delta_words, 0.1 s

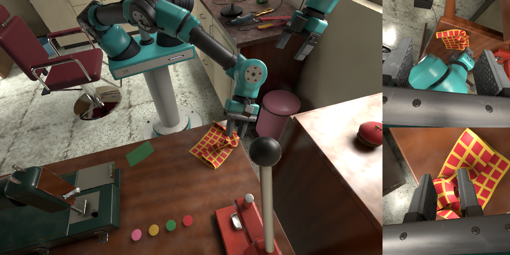R 90 511 375, -26 79 -55, -96 -29 3, 29. L 293 368 596, -40 90 -18, 42 0 -91, 78. Camera 599, -8 78 62, 99 11 0

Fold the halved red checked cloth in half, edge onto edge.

R left 20 up 10 away 1 tipaway 5 cw 7 tipright 4 open 4 L left 4 down 1 near 1 tipaway 1 ccw 2 tipright 1
